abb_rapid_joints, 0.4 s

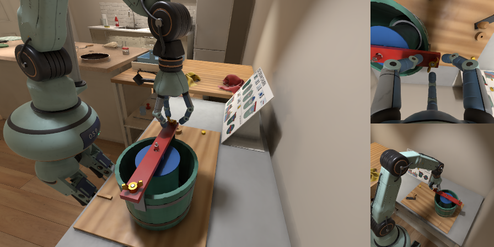R joints 20 18 102 3 53 -77, 440 -157 1020, 0 0 -100, 56 83 0, 45, tips 0 -31 147, 27 15 147, -26 15 146. Torso joints 280. Base. Camera 496 -586 1295, -3 83 -56, 100 6 4
MoveAbsJ [19.7,17.5,102.5,3.5,52.8,-77.4], vmax, fine, tool0;
g_MoveTo 45.0;
Set_thumb [0.0,-30.5,146.6];
Set_index [26.8,15.4,146.8];
Set_middle [-25.9,15.1,146.4];
Set_torso [280.0];
Set_base [0.0,0.0,0.0];

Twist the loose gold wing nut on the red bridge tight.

MoveAbsJ [19.5,17.8,102.3,3.1,52.8,-127.9], vmax, fine, tool0;
g_MoveTo 43.2;
Set_thumb [0.0,-28.0,146.6];
Set_index [24.3,13.8,146.8];
Set_middle [-24.0,14.2,146.4];
Set_base [0.0,0.1,0.0];
